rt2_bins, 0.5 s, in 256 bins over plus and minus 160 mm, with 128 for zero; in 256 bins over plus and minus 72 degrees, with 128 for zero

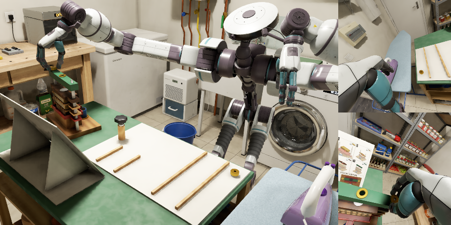R 707 -701 264, 0 1 -100, 81 -59 -1, 21, tips 21 37 153, 34 79 154, 8 79 154. L 514 251 286, 0 0 -100, -94 -34 0, 119, tips 21 14 152, 30 -130 154, 6 -130 154. Camera 1583 394 684, -78 -44 -44, -50 87 3

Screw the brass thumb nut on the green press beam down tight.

0 127 128 128 127 129 80 208 126 119 130 129 134 130 128 134 130 128 128 128 128 128 128 0 128 128 128 128 128 128 128 128 128
